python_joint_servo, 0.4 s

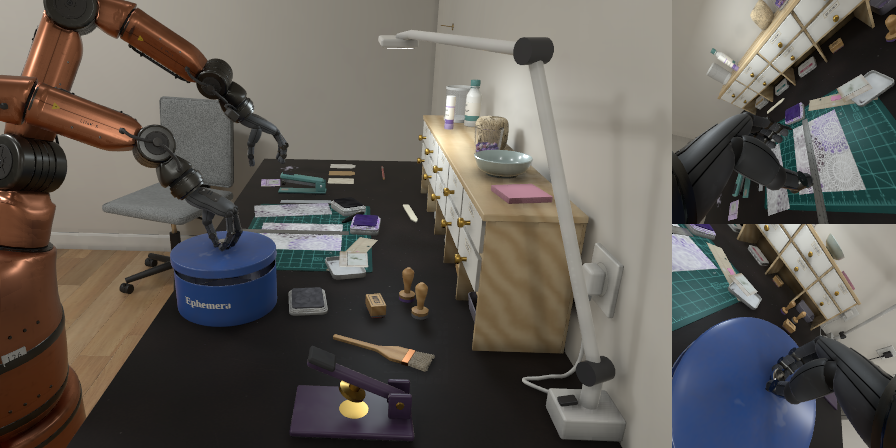R joints -61 72 -2 61 -34 31 40, 380 405 883, 0 3 -100, 73 68 2, 10, tips 12 26 105, 18 49 106, 4 48 105, -10 42 103. L joints 21 -3 -43 109 144 -21 -147, 206 637 972, 0 0 -100, -31 -95 0, 59, tips 13 -4 105, 18 -75 106, 3 -75 105, -11 -75 103. Torso joints 17. Camera 1243 -95 1291, -69 63 -35, 67 74 1
right.servo_j([-1.057, 1.250, -0.028, 1.069, -0.591, 0.539, 0.695])
right.gripper.move(0.010)
right.move_thumb(0.012, 0.026, 0.105)
right.move_index(0.018, 0.049, 0.106)
right.move_middle(0.004, 0.048, 0.105)
right.move_ring(-0.010, 0.042, 0.103)
left.servo_j([0.372, -0.052, -0.746, 1.906, 2.506, -0.358, -2.565])
left.gripper.move(0.059)
left.move_thumb(0.013, -0.004, 0.105)
left.move_index(0.018, -0.075, 0.106)
left.move_middle(0.003, -0.075, 0.105)
left.move_ring(-0.011, -0.075, 0.103)
torso.move(0.017)

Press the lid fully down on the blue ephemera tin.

right.servo_j([-1.070, 1.267, -0.041, 1.075, -0.594, 0.517, 0.719])
right.gripper.move(0.000)
right.move_thumb(0.015, 0.044, 0.099)
right.move_index(0.017, 0.036, 0.101)
right.move_middle(0.004, 0.043, 0.102)
left.move_middle(0.003, -0.076, 0.105)
left.move_ring(-0.011, -0.075, 0.102)
